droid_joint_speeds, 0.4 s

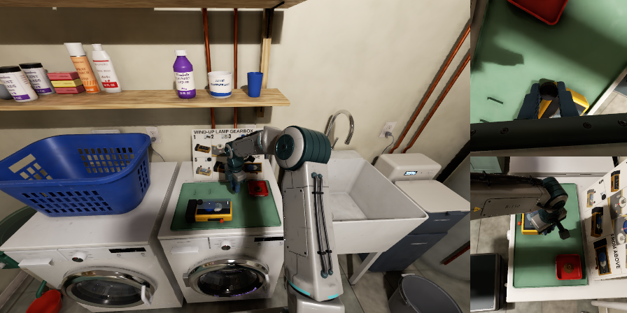R joints 12 41 31 90 -24 55 -93, 618 89 107, 1 0 -100, -86 -50 -1, 24. Torso joints 535. Base. Camera 12 142 715, 82 -7 -57, -9 -100 0

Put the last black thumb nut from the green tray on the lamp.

[0.22, -0.15, 0.46, 0.38, -0.23, -0.02, -1.32, 1.00, 0.000, 0.000, 0.000, 0.000]
